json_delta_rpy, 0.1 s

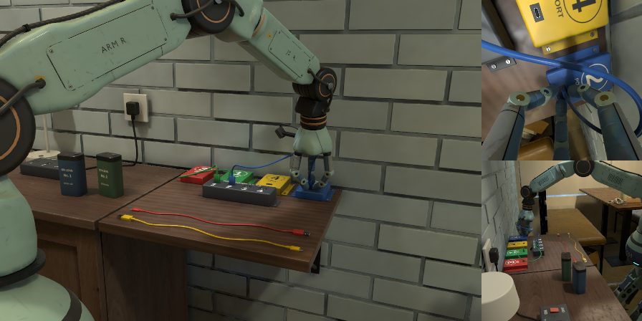R 569 -359 842, 18 -1 -98, 57 -81 12, 17, tips 0 -15 147, 15 10 147, -14 7 147. Base. Camera -418 -411 1159, 94 22 -26, 23 -97 1

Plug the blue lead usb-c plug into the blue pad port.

{"arm": {"position": {"x": 0.6, "y": 0.2, "z": 1.3}, "rotation": {"roll": -0.1, "pitch": 0.9, "yaw": 1.9}, "grip": 0.11}}
